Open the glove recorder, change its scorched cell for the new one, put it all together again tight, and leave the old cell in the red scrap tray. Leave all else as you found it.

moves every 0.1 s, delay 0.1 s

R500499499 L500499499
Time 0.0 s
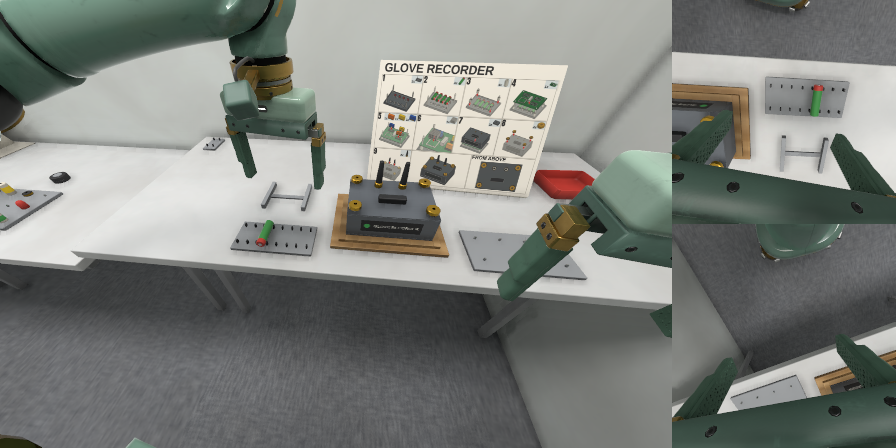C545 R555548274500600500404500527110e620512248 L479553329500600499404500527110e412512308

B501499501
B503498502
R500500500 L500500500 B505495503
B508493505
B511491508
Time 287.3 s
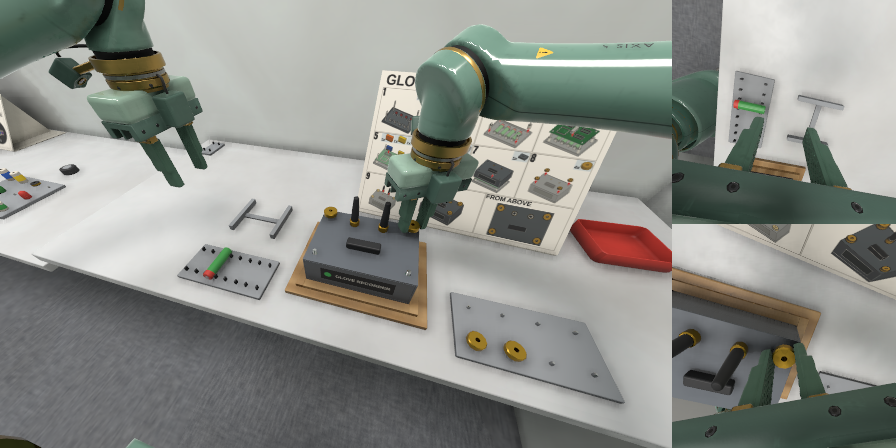C545 R533569319500600499596500527023e588510274 L439551331499600500527500596045e383520292

R500499499500485501500
R500499499500485501500
R501499499500485500500
R500499499500485500500
R500499499500485500500
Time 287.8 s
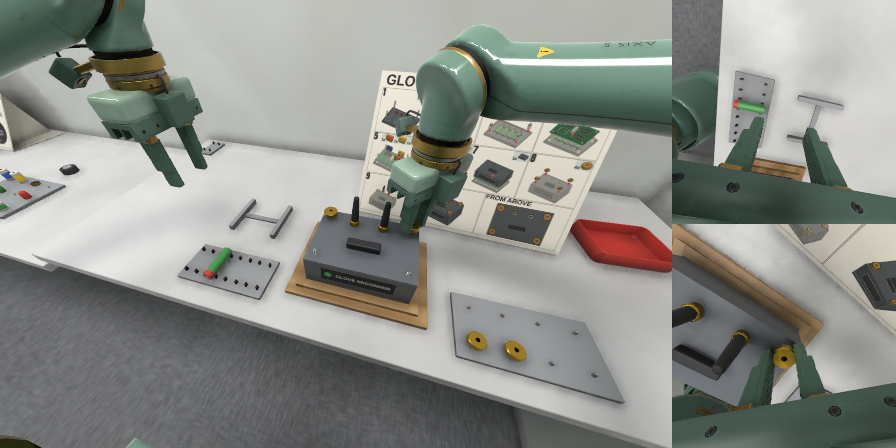C545 R533569319500600499584501554023e588510273 L439551331499600500527500596045e383520292

R500499499500485500500
R500499499500486500500
R500499500500486500500
R500499499500485500500
R500499499500486500500
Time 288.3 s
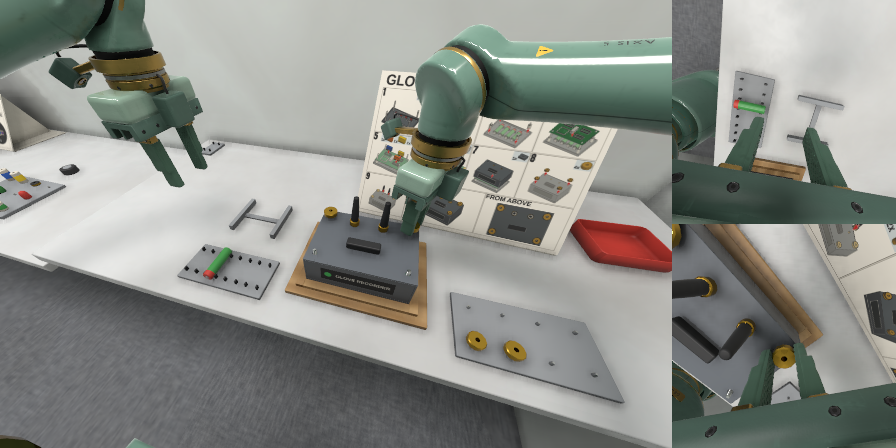C545 R533569319500600499566501575023e588509273 L439551331499600500527500596045e383520292

R500499499500492500500
hold
hold
R500499499500496500500
R500499499500483501500
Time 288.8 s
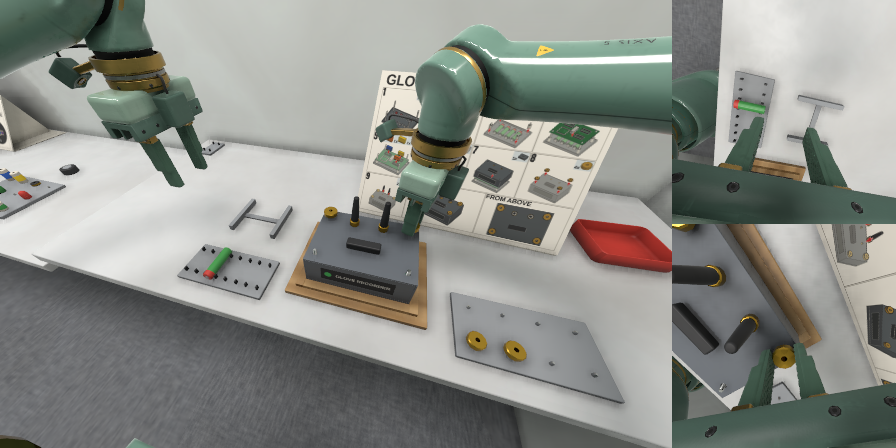C545 R533569319500600499556501583023e588509273 L439551331499600500527500596045e383520292

R500499499500470501500
R500499499500465500500
R500499499500464500500
R500499499500464500500
R500499499500464500500
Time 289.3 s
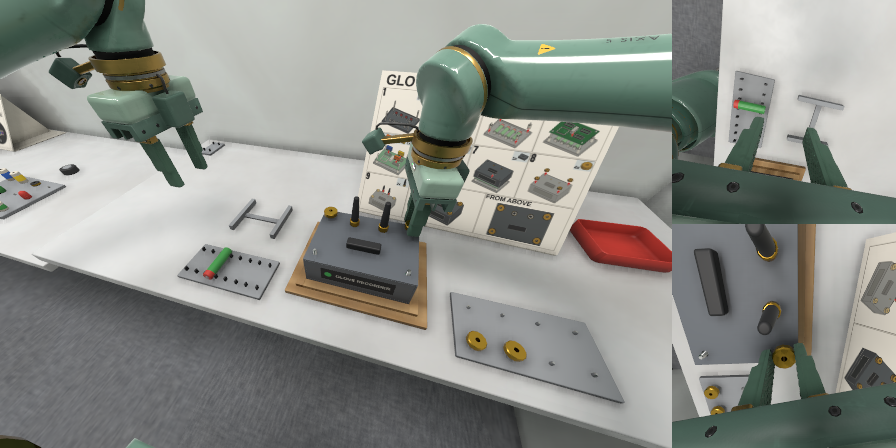C545 R533569319500600499495501600023e588508273 L439551331499600500527500596045e383520292

R500499499500464500500
R500499500500464500500
R500499500500464500500
R500499499500464500500
R501499499500464500500
